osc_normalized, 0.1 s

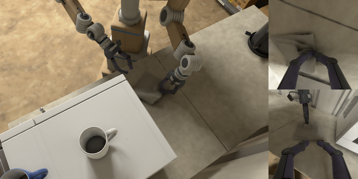R 366 85 953, 41 79 -45, 91 -36 18, 21, tips 0 -19 146, 0 18 146. L 409 283 903, 16 -28 -95, 42 89 -19, 0, tips 0 4 146, 0 -6 148. Camera 892 197 1837, -43 -6 -90, -24 97 5

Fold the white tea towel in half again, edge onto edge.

[-0.038, 0.103, -0.052, 0.002, 0.067, 0.014, 0.66, 0.000, 0.000, 0.000, 0.000, 0.000, 0.000, 0.000, 0.000, 0.000, 0.000, 0.000, 0.000, 1.00, 0.000, 0.000, 0.000, 0.000, 0.000, 0.000]
